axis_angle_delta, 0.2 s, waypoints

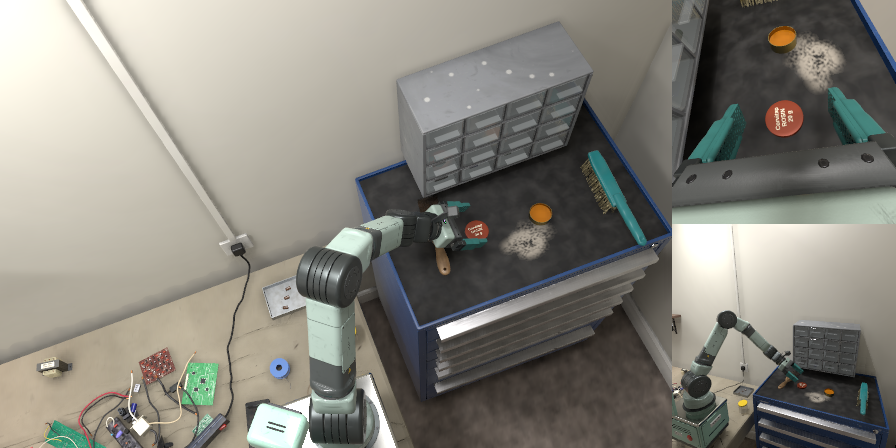R 327 -488 77, -2 -83 -56, -100 2 0, 94. Camera -267 -123 1519, 45 -3 -89, -32 -94 -13

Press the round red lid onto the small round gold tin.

position: 0.0 -0.2 -0.5; rotation: -0.31 -0.94 -0.10 0.3
